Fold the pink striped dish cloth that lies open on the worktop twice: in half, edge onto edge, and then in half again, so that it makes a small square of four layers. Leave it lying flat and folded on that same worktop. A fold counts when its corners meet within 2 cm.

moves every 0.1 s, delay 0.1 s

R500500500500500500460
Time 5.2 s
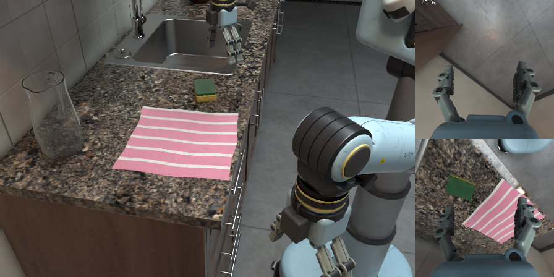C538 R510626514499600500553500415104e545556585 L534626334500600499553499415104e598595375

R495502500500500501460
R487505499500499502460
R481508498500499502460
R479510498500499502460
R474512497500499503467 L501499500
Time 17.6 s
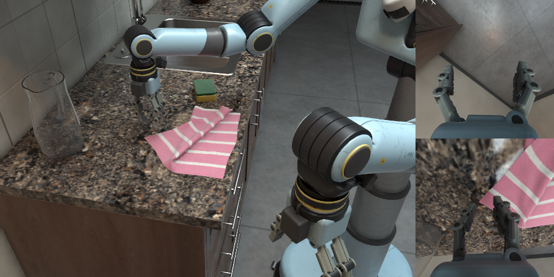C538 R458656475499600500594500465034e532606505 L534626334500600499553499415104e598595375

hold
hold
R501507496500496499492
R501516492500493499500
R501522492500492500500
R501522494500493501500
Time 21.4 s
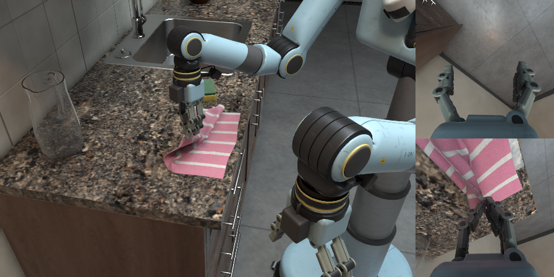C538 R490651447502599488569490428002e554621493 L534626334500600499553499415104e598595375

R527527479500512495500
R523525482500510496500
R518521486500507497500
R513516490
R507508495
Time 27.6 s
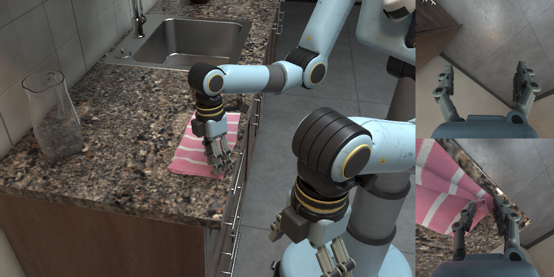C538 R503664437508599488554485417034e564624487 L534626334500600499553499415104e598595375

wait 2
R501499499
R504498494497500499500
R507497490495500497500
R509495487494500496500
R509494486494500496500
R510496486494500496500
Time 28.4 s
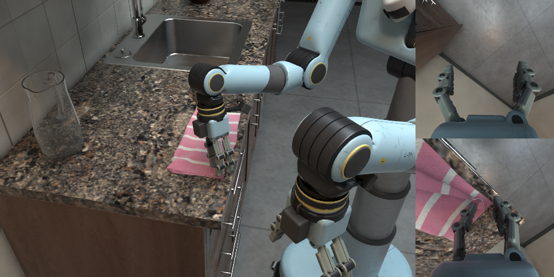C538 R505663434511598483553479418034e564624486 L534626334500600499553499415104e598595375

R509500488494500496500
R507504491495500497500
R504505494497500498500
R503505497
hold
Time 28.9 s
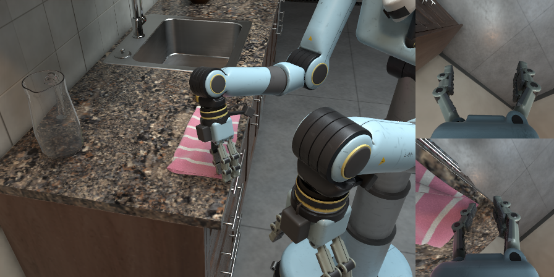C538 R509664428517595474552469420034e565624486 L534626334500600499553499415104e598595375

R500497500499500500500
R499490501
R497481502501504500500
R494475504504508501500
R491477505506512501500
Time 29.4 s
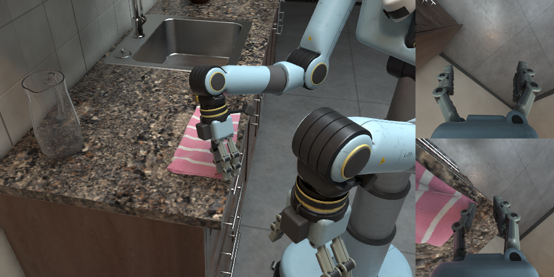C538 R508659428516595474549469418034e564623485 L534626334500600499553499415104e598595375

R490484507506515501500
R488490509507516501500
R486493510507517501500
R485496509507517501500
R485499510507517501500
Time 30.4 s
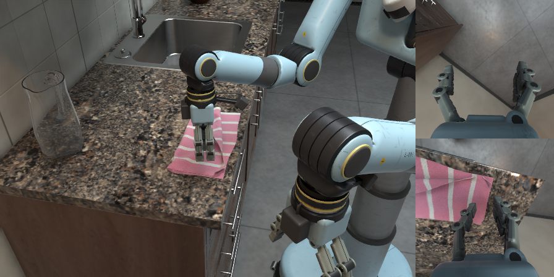C538 R496653436503600492500492400034e558620483 L534626334500600499553499415104e598595375

R493505505507515501500
R497503503504510501500
hold
hold
R500499500
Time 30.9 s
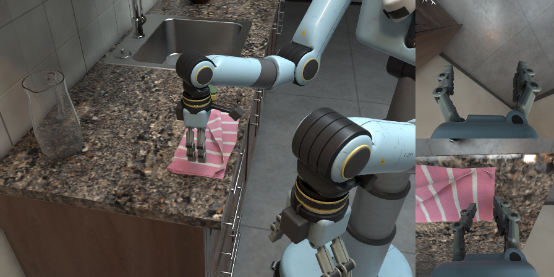C538 R493656439500600500479500402034e557618482 L534626334500600499553499415104e598595375

hold
R499499507500494500478
R499497519500483500500
R498496529500474501500
R498496534499471503500
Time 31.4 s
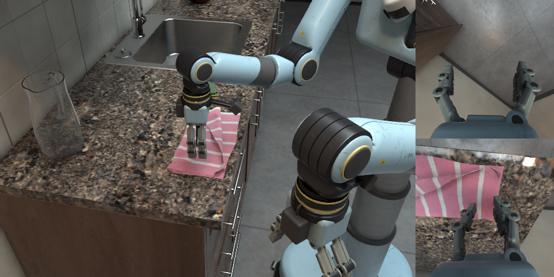C538 R492655445499600500499500400034e557620486 L534626334500600500553499415104e598595375

R497497534498471504500
R498498534499472504500
R497498535500472504500
R498499535501472503500
R497499535502471502500
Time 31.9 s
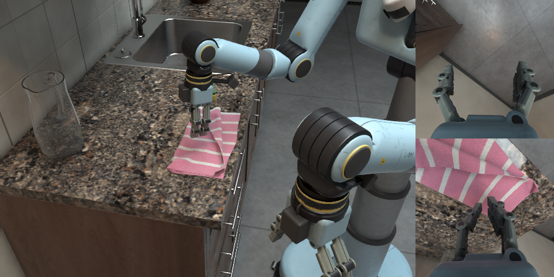C538 R491653460493600496543500410012e558625500 L534626334500600500553499415104e598595375

R497500535503471501500
R497500534503471501500
R498501533503471500500
R497501531503471499500
R497502529503472497500
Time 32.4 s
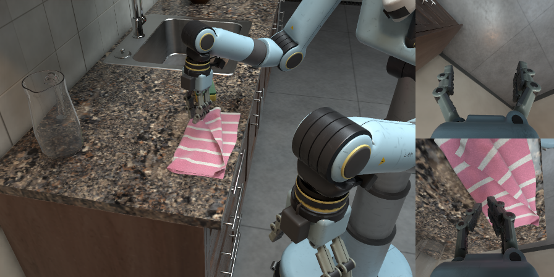C538 R490654477493600498582504443012e556626518 L534626334500600500553499415104e598595375

R497502527503472496500
R498503525502472496500
R498504522502472496500
R499505520501471498500
R499503514500477499500
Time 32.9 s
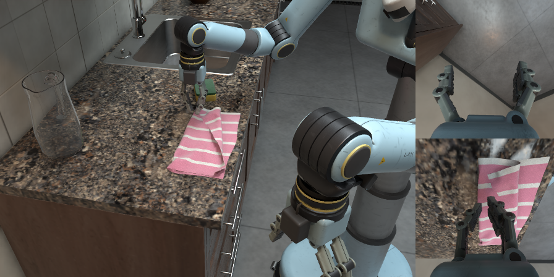C538 R488656490500600500599500489012e553622530 L534626334500600499553499415104e598595375

R500501507500488500500
hold
hold
hold
R503507497500494499495
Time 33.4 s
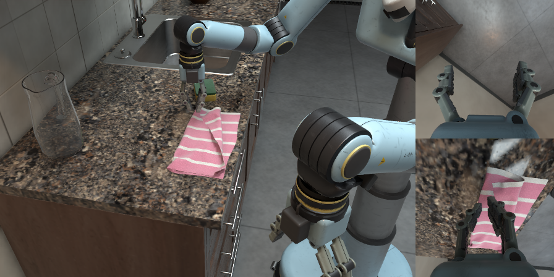C538 R488656493500600500600500505012e553621534 L534626334500600499553499415104e598595375

R506515493500489498500
R507520493500486497500
R505519495500487498500
R502517498500492499500
R501514499
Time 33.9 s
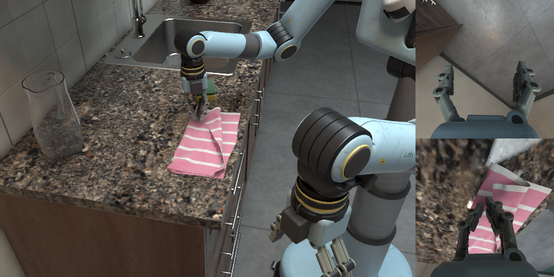C538 R490664490504600501597496523004e555623530 L534626334500600499553499415104e598595375

R501509500
R500503500500500500500
hold
hold
hold
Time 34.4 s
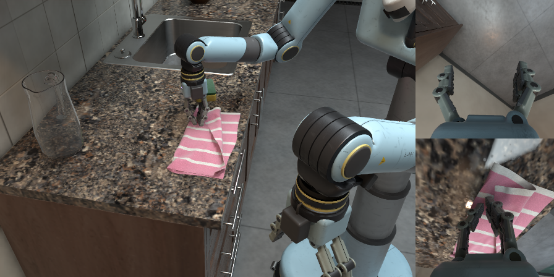C538 R490667490504600501597496524004e556624529 L534626334500600499553499415104e598595375

hold
R501501500
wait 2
R507501502500502501540
R513501502500504502540
R515501502500506502540
R513503501500507501540
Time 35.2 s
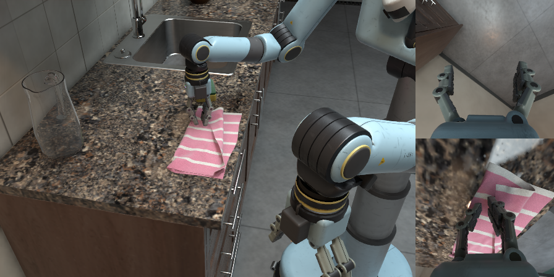C538 R494667490501600501598499520025e559625532 L534626334500600500553499415104e598595375

R512504500500507500540
R512505499500507500540
R514506499500508500540
R514506499500508500534
R510505499
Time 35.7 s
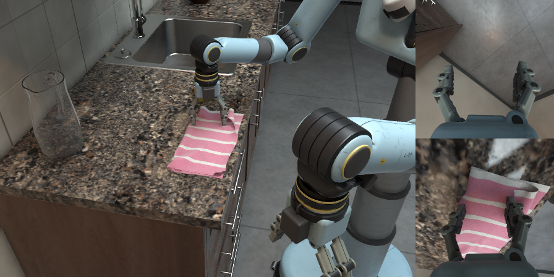C538 R499668490501600501600499508085e563627533 L534626334500600500553499415104e598595375

hold
hold
hold
hold
hold
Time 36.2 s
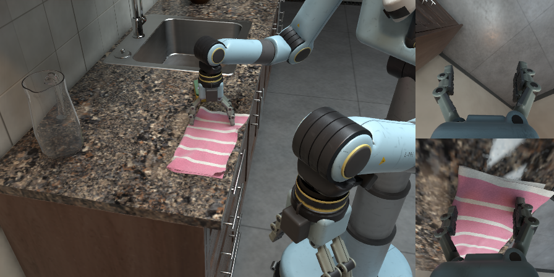C538 R501669490500600500600500505099e566628533 L534626334500600499553499415104e598595375

R500496500
R500490499
R500480498500503500500
R500473496499506501500
R499470492498507504500
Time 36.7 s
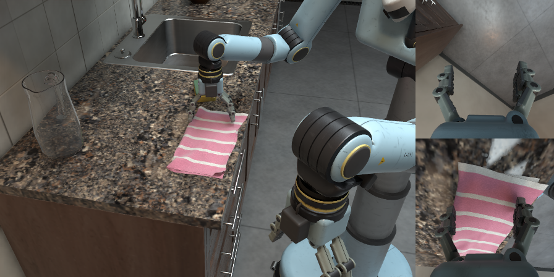C538 R501664489500600500600500503100e564627533 L534626334500600499553499415104e598595375

R498473490497507507500
R499483492498505506500
R500493497
hold
hold
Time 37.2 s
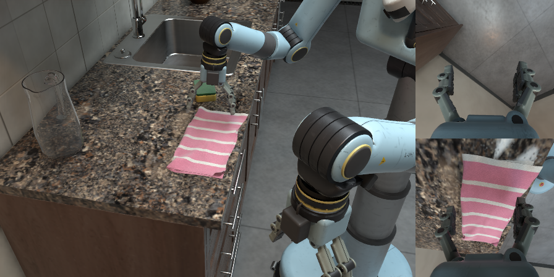C538 R500655486493600498600507495100e563627533 L534626334500600499553499415104e598595375

R500500500
hold
R500500499
hold
hold
hold
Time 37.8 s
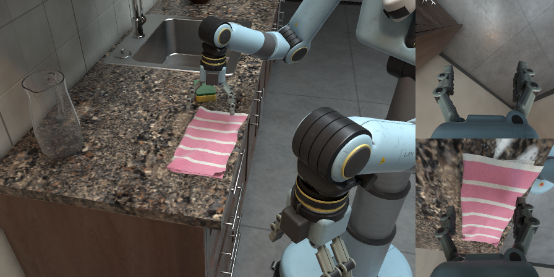C538 R500655486493600498600507495100e563627533 L534626334500600499553499415104e598595375

R514502509501503501500
R528505517501505501500
R536509522501507501500
R534511521501508501500
R529515517502509501500
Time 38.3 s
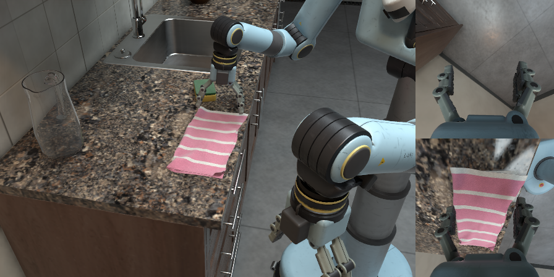C538 R509657491491600499599509489100e570627541 L534626334500600500553499415104e598595375

R522518513502508500500
R514518508501505500500
R506517505
R501512503
R498507502
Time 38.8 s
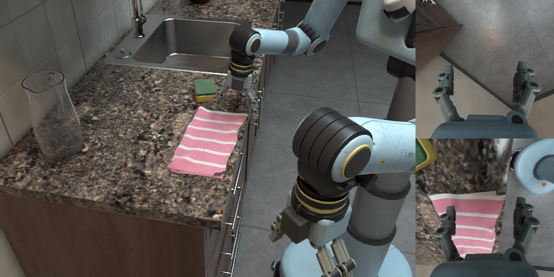C538 R518665497490599502597510478100e581628548 L534626334500600500553499415104e598595375

R494503502
R491501503
R490500504
R491500505
R492500504
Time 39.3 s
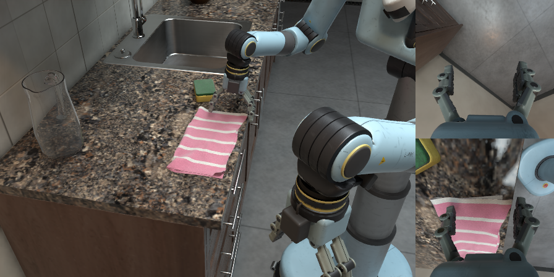C538 R515667498490599502597510479100e579627549 L534626334500600499553499415104e598595375

R492499503
hold
R498500501
hold
hold
